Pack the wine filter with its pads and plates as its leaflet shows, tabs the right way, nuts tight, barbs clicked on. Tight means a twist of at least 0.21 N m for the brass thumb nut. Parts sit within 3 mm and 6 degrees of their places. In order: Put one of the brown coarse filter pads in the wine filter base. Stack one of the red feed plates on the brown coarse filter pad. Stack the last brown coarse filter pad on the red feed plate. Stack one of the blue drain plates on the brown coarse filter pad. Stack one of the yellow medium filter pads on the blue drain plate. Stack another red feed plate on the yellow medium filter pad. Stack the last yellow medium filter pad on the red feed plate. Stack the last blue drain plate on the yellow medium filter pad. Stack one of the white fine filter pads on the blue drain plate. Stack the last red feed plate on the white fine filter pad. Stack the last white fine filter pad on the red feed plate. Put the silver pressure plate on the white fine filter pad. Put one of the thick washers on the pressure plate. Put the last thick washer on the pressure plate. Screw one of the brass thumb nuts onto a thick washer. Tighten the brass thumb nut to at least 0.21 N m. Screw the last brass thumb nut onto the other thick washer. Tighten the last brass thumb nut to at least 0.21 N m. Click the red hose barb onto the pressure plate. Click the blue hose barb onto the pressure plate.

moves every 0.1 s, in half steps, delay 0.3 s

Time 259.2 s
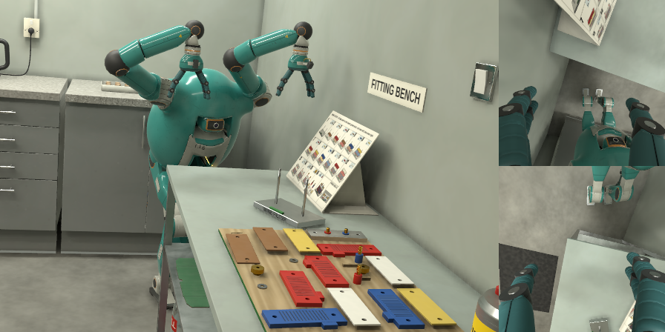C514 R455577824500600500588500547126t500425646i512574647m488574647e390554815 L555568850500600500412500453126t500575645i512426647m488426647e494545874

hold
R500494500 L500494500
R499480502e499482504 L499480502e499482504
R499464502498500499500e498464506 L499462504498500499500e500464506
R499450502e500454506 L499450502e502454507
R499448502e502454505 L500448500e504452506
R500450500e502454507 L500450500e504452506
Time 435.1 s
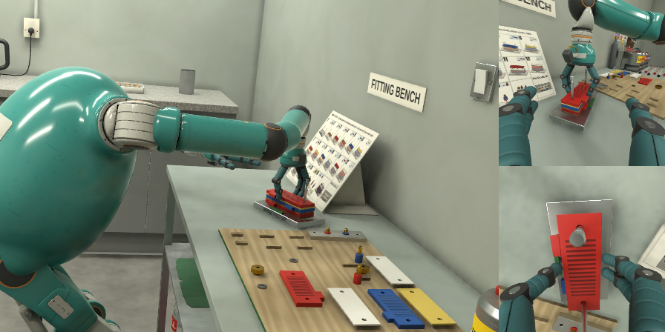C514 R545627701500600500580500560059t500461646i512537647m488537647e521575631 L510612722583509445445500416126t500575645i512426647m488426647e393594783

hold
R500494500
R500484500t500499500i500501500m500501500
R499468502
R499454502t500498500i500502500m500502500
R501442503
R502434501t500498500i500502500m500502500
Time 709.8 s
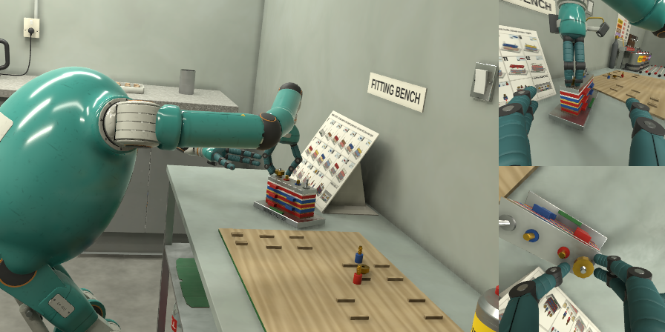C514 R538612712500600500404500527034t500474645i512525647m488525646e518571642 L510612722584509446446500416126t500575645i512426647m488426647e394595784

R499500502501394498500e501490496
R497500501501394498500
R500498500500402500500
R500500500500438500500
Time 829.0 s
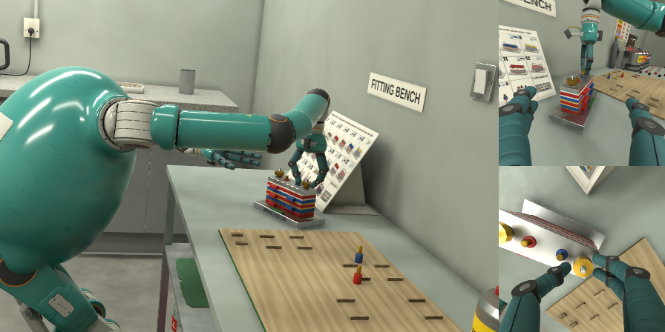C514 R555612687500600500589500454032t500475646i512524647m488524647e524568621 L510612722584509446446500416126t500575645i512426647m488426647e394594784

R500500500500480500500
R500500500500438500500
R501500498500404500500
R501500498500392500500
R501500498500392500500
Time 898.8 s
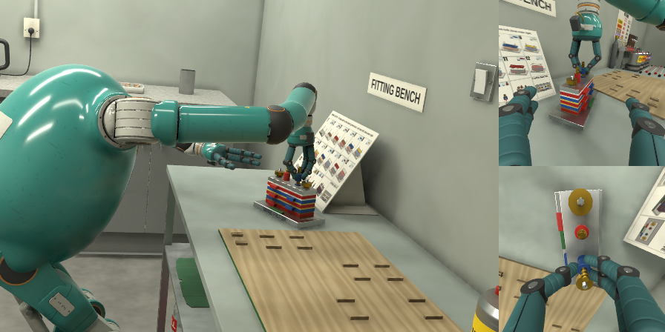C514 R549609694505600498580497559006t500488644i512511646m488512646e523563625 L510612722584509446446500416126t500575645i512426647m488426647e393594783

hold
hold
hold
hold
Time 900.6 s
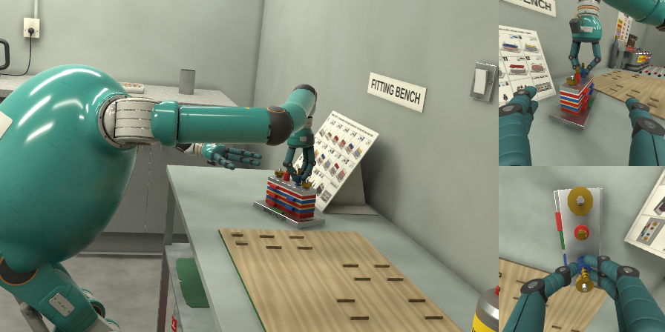C514 R550611694505600498581497559006t500488644i512511646m488512646e523564626 L510612722584509446446500416126t500575645i512426647m488426647e393594783

R499504502
R499504504
hold
hold
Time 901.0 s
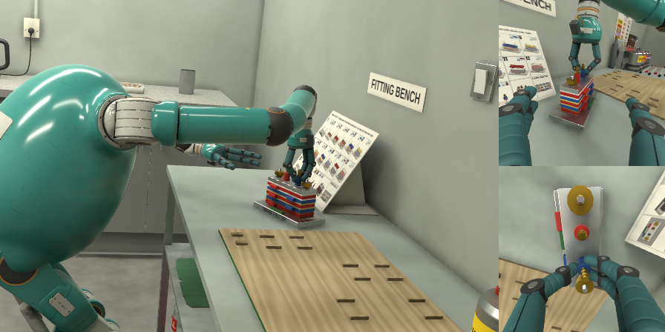C514 R550611694505600498581497559006t500488644i512511646m488512646e523564626 L510612722584509446446500416126t500575645i512426647m488426647e393594783

R499504502
hold
hold
R499504502
R499506502
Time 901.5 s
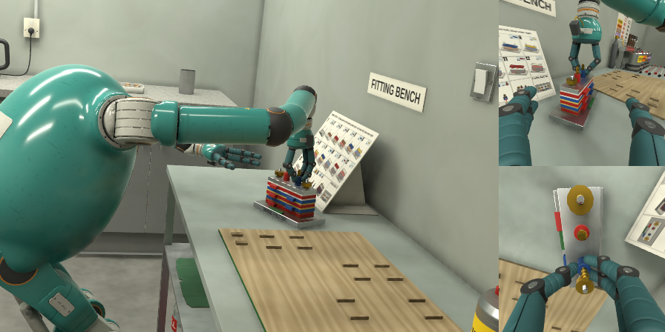C514 R550612694505600498581497559006t500488644i512511646m488512646e523564625 L510612722584509446446500416126t500575645i512426647m488426647e393594783

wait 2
R499506502
hold
R499508502
hold
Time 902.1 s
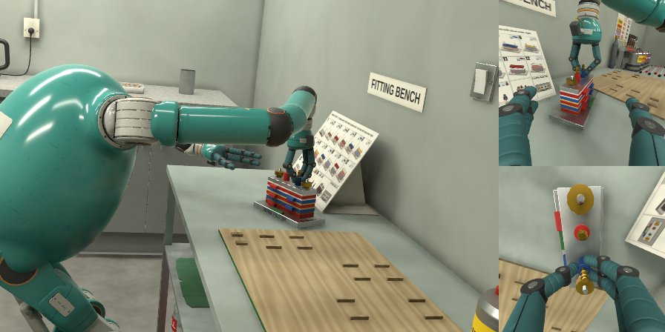C514 R550612694505600498581497559006t500488644i512511646m488511646e523564625 L510612722584509446446500416126t500575645i512426647m488426647e393594783

hold
R501506503m500481491
R501504503
R500502500
R500500500
hold
hold
hold
hold
hold
hold
R500498500
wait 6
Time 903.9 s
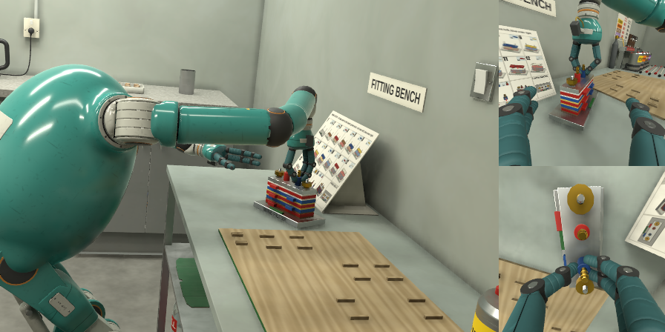C514 R550612694505600498580497559006t500488644i512511646m488511646e523564625 L510612722584509446446500416126t500575645i512426647m488426647e393594783

hold
Rt500511496i500492497m500490496
Rt500501500i500499500m500499500
Rt500499500i500501500m500501500
R500500500t500498500i500503500m500503500
Rt500497499i500504499m500503499
Rt500492500i500510500m500509500
Rt500490500i500512500m500510500
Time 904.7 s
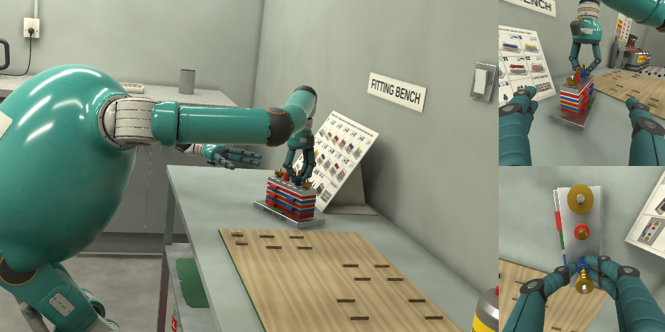C514 R550612694505600498580497559010t500485645i512512646m488513647e523564625 L510612722584509446446500416126t500575645i512426647m488426647e393594783

Rt500493500i500508500m500507500
Rt500497500i500504500
Rm500501500
Ri500500501
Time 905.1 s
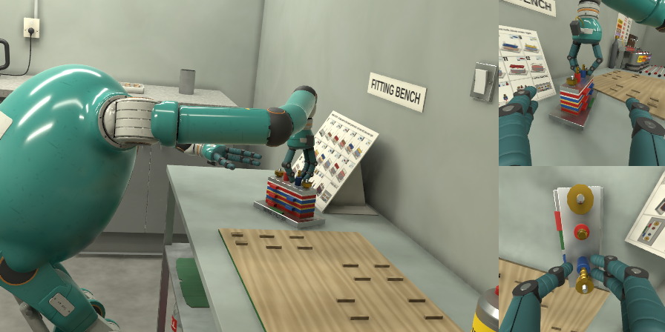C514 R550612694505600498580497559028t500477645i512522646m488522646e523564625 L510612722584509446446500416126t500575645i512426647m488426647e393594783

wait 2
R500494500
R500486500t500499501i500501500m500502501
R500474500
R500466500t500497500i500502500m500503500
R500456500t500498500i500502500
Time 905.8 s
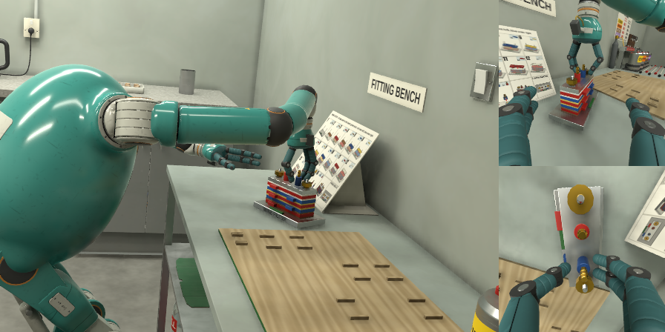C514 R550611694505600498580497559031t500475645i512524647m488524646e523564625 L510612722584509446446500416126t500575645i512426647m488426647e393594783

R500452500t500497500i500503500m500502500
R497454497
R496460494t500496500i500504500m500504500
R491470484t500496500i500504500m500505500
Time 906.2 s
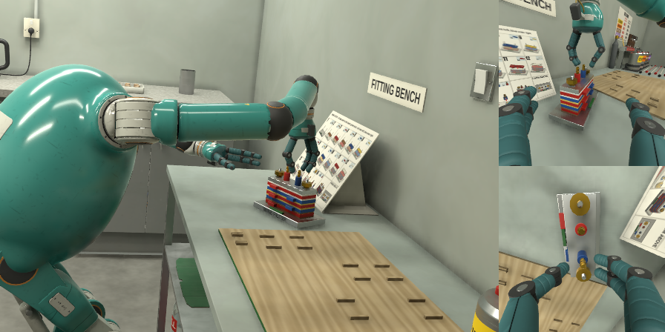C514 R550603694505600498580497559036t500473646i512526647m488526647e522561626 L510612722584509446446500416126t500575645i512426647m488426647e393594783

R485478473m500504500e504480467
R477486461501500503500t500493500i500507500m500507500e506478451
R472492451t500497500i500504500m500503500e505474438
R467498442t500490500i500511500m500510500
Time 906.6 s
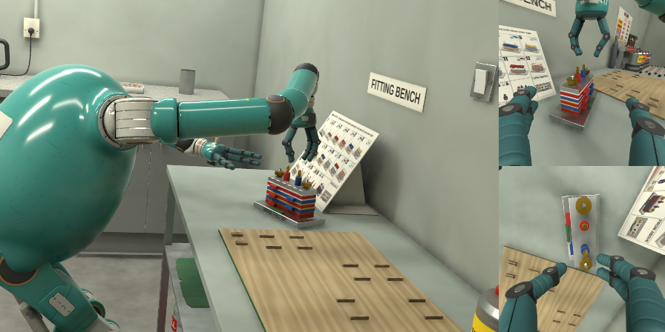C514 R548595692505600498580497559044t500469646i512530647m488530647e522557625 L510612722584509446446500416126t500575645i512426647m488426647e393594783

R462494436501498503500t500497500i500503500m500503500
R459496433t500490500i500510500m500510500
R459490433500500504500t500496500i500503500m500504500
R459492433t500489500i500511500m500511500
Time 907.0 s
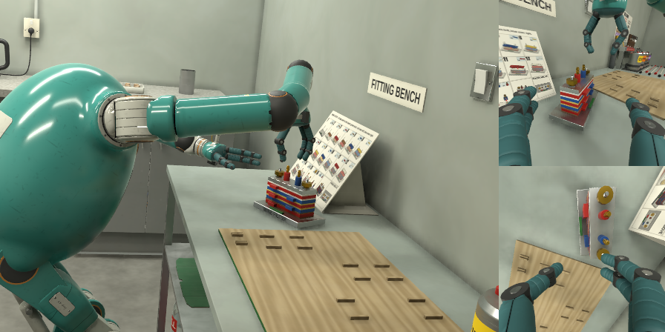C514 R542593680504600499580497559059t500461646i512538647m488537647e523552612 L510612722584509446446500416126t500575645i512426647m488426647e393594783

R459492433t500496500i500504500m500504500
R459494433499500504500t500490500i500511500m500511500e482486431
R461494435t500496499i500504499m500504499
R466494444t500489499i500511499m500511499
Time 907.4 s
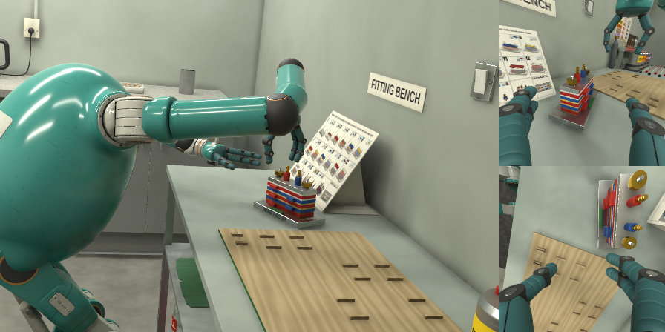C514 R533592666503600500580498560076t500453646i512546647m488546647e522552596 L510612722584509446446500416126t500575645i512426647m488426647e393594783

R472494451501500503500t500496500i500503500m500503500
R475498458t500489500i500510500m500510500
R478496468t500497501i500501500m500501500
R485498479499500502500t500492500i500508500m500508500
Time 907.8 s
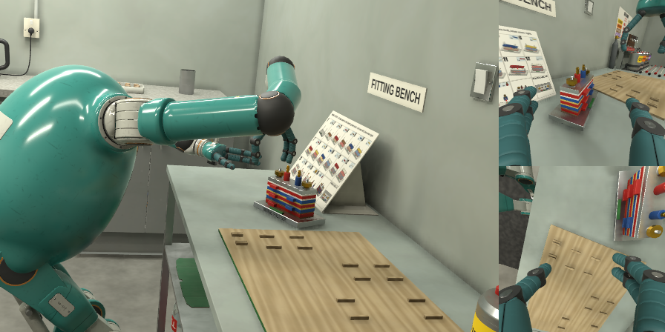C514 R525590653502600500580499560094t500444645i512555647m488555647e518549582 L510612722584509446446500416126t500575645i512426647m488426647e394594784

R490498487t500487500i500514500m500515500
R496500494t500489500m500514500
Ri500508500
Rt500498500m500502500
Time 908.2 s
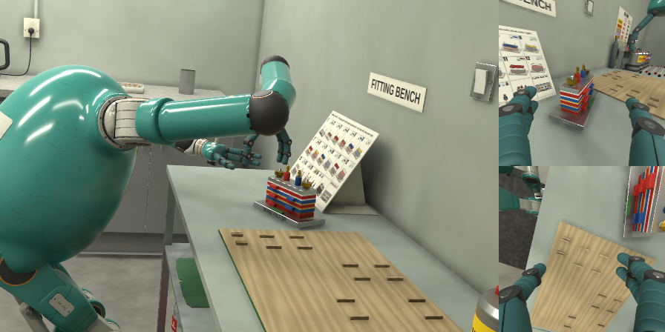C514 R521590646500600500580500560110t500435646i512562647m488562647e515548574 L510612722584509446446500416126t500575645i512426647m488426647e394594784

Ri500501500
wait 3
L497498503
L492494503
L488490508
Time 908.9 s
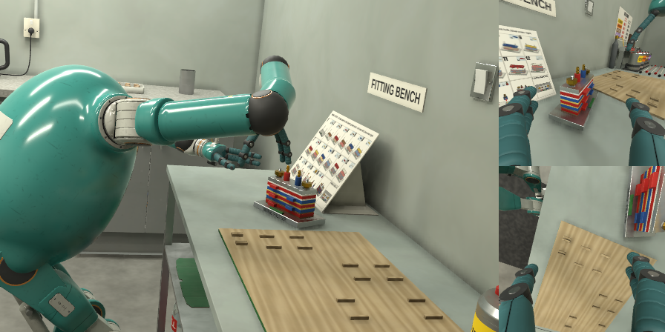C514 R520590646500600500580500560126t500425646i512574647m488574647e514548573 L510612722584509446446500416126t500575645i512426647m488426647e394594784

L485488511
L479484515
L474478518
L469476520
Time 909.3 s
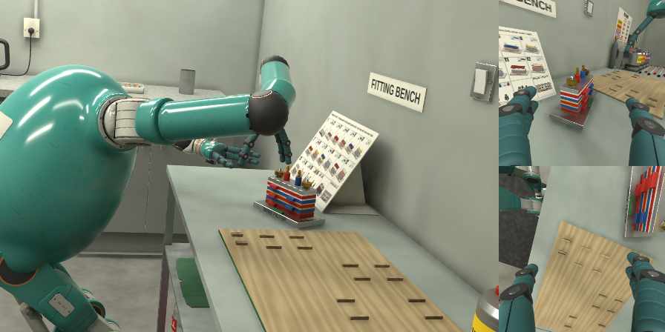C514 R521590646500600500580500560126t500425646i512574647m488574647e514548573 L508611723584509446446500416126t500575645i512426647m488426647e392593784

L466476521
L468476522
L471478521
L475482514
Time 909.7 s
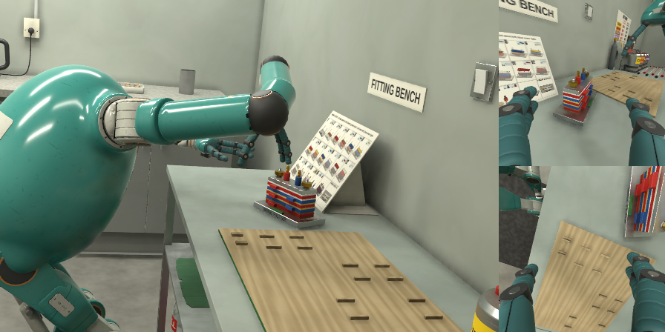C514 R521590646500600500580500560126t500425646i512574647m488574647e514548573 L503607726584509446446500416126t500575645i512426647m488426647e386588786

L480486512
L486490508
L492494505
L497496503
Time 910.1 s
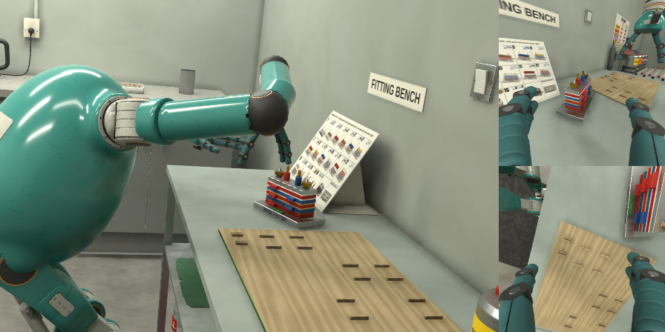C514 R520590646500600500580500560126t500425646i512574647m488574647e514548573 L496602731584509446446500416126t500575645i512426647m488426647e379582788

hold
hold
hold
hold
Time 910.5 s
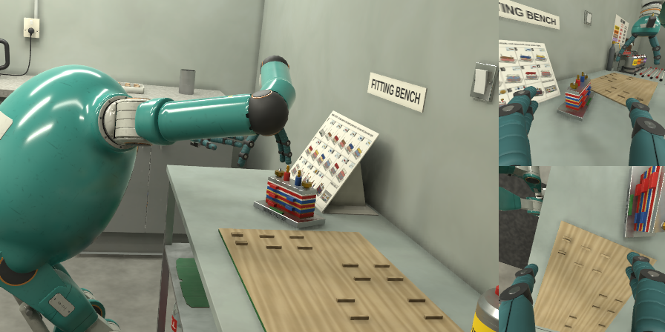C514 R520590646500600500580500560126t500425646i512574647m488574647e514548573 L494600732584509446446500416126t500575645i512426647m488426647e376580788

hold
hold
hold
hold
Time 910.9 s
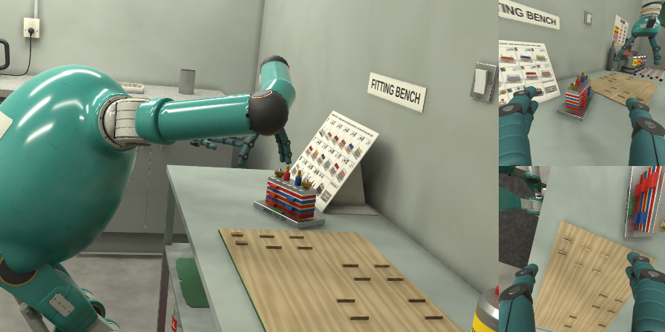C514 R521590646500600500580500560126t500425646i512574647m488574647e514548573 L494600732584509446446500416126t500575645i512426647m488426647e376580788

hold
hold
hold
hold
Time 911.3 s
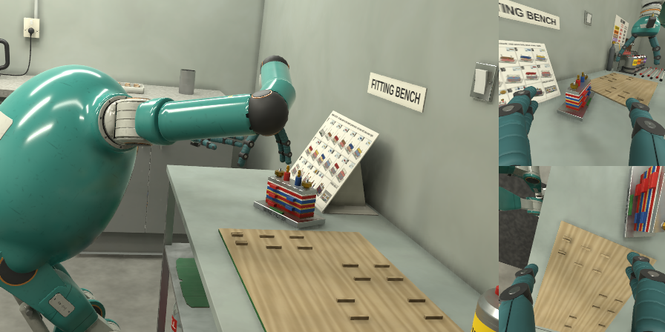C514 R520590646500600500580500560126t500425646i512574647m488574647e514548573 L494600732584509446446500416126t500575645i512426647m488426647e376580788

done
